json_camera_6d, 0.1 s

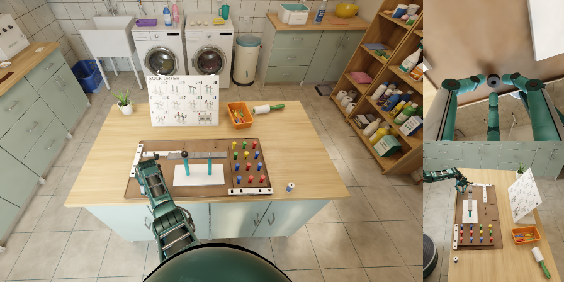R -276 214 898, 0 66 75, 67 56 -49, 36, tips 0 -26 152, 23 13 152, -23 13 152. Base. Head 5 49. Camera 1714, 0 -66 -75
{"arm": {"position": [-0.276, 0.214, 0.898], "rotation": [0.744, -0.504, 0.439, 0.668, 0.559, -0.491], "gripper": 0.036, "thumb": [0.000, -0.026, 0.152], "index": [0.023, 0.013, 0.152], "middle": [-0.023, 0.013, 0.152]}, "base": [0.000, 0.000, 0.000], "head": [0.080, 0.853]}

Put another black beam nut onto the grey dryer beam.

{"arm": {"position": [-0.276, 0.223, 0.910], "rotation": [0.744, -0.503, 0.439, 0.668, 0.560, -0.489], "gripper": 0.029, "thumb": [0.000, -0.021, 0.152], "index": [0.018, 0.011, 0.152], "middle": [-0.018, 0.011, 0.152]}, "base": [0.000, 0.000, 0.000], "head": [0.081, 0.854]}
